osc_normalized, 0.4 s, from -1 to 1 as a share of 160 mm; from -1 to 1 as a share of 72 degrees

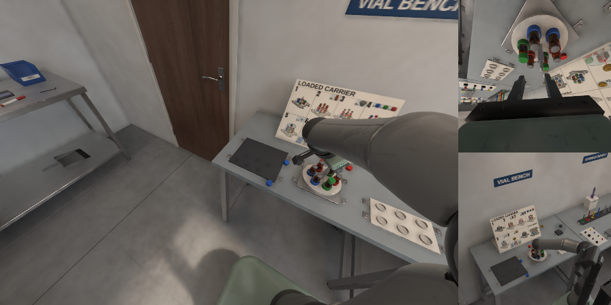R 485 42 134, 43 -47 -77, 73 68 -1, 40. Base. Camera 1 190 557, 60 35 -72, 50 -86 0

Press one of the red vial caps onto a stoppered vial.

[0.466, 0.010, -0.011, 0.145, 0.149, 0.046, 0.27, 0.000, 0.000, 0.000]
